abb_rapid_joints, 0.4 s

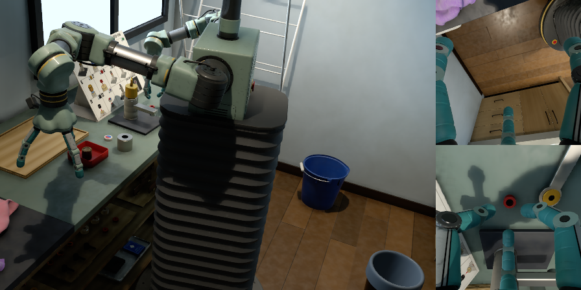R joints 62 80 -86 98 -122 80 45, 377 -515 873, 0 0 -100, -67 74 0, 39, tips 0 -28 146, 24 13 146, -24 14 146. L joints 101 -4 80 110 -64 -118 22, 348 492 1138, 0 0 -100, 0 -100 0, 142, tips 0 82 147, 71 -41 147, -71 -41 147. Torso joints 438. Base. Camera -110 1422 1786, 7 -86 -50, -98 -15 11
T_ROB_R: MoveAbsJ [62.0,80.0,-85.8,98.3,-121.7,80.0,45.2], vmax, fine, tool0;
T_ROB_R: g_MoveTo 38.9;
T_ROB_R: Set_thumb [0.0,-27.6,146.4];
T_ROB_R: Set_index [23.9,13.4,146.2];
T_ROB_R: Set_middle [-23.6,13.8,146.2];
T_ROB_L: MoveAbsJ [101.1,-3.7,80.1,109.6,-64.0,-118.4,22.4], vmax, fine, tool0;
T_ROB_L: g_MoveTo 142.1;
T_ROB_L: Set_thumb [0.0,82.0,146.6];
T_ROB_L: Set_index [71.1,-41.0,146.5];
T_ROB_L: Set_middle [-71.1,-41.0,146.5];
Set_torso [438.0];
Set_base [0.0,0.0,0.0];

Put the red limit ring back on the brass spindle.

T_ROB_R: MoveAbsJ [58.2,77.1,-89.3,94.2,-119.9,70.7,48.2], vmax, fine, tool0;
T_ROB_R: g_MoveTo 39.5;
T_ROB_R: Set_thumb [0.0,-27.9,146.2];
T_ROB_R: Set_index [23.9,13.7,146.1];
T_ROB_R: Set_middle [-23.8,14.0,146.3];
T_ROB_L: MoveAbsJ [101.0,-3.8,80.2,109.6,-63.9,-118.4,22.4], vmax, fine, tool0;
